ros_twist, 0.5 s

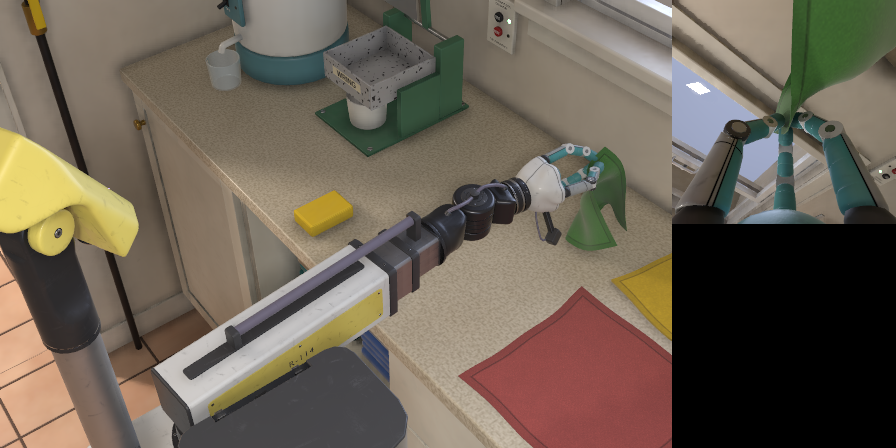R 59 -749 1092, -14 -99 -2, 98 -14 -13, 5, tips 0 -8 146, 9 8 148, -9 8 147. Camera -737 270 2114, 63 -39 -67, -57 -82 -6

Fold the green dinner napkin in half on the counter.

twist: {linear: {x: 0.016, y: -0.009, z: 0.000}, angular: {x: 0.00, y: 0.02, z: 0.02}}
gripper: {position: 0.000}
thumb: {thumb_x: 0.000, thumb_y: 0.000, thumb_z: 0.000}
index: {index_x: 0.000, index_y: 0.000, index_z: 0.000}
middle: {middle_x: 0.000, middle_y: 0.000, middle_z: 0.000}
